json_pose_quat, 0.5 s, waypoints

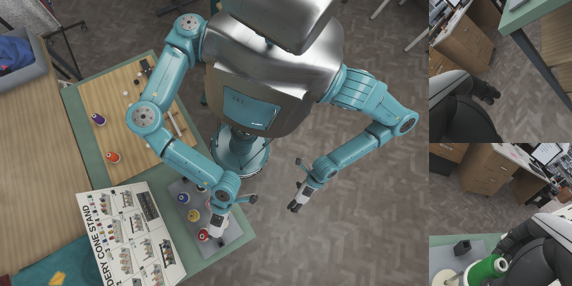R 525 58 180, 0 -1 -100, 100 6 -1, 29, tips 15 23 125, 21 68 126, 4 66 125. L 294 324 -14, 0 0 -100, -100 0 0, 96, tips 15 12 123, 21 -106 124, 4 -106 125. Base. Camera 477 44 928, -27 -15 -95, -41 91 -3
{"right": {"position": [0.525, 0.058, 0.180], "rotation": [0.000, 0.685, 0.728, -0.004], "gripper": 0.029, "thumb": [0.015, 0.023, 0.125], "index": [0.021, 0.068, 0.126], "middle": [0.004, 0.066, 0.125]}, "left": {"position": [0.294, 0.324, -0.014], "rotation": [0.000, -0.707, 0.707, 0.000], "gripper": 0.096, "thumb": [0.015, 0.012, 0.123], "index": [0.021, -0.106, 0.124], "middle": [0.004, -0.106, 0.125]}, "base": [0.000, 0.000, 0.000]}

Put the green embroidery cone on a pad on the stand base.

{"right": {"position": [0.529, 0.075, 0.163], "rotation": [-0.001, 0.685, 0.729, -0.001], "gripper": 0.015, "thumb": [0.016, 0.038, 0.121], "index": [0.021, 0.058, 0.124], "middle": [0.004, 0.062, 0.124]}, "base": [0.000, 0.001, 0.000]}
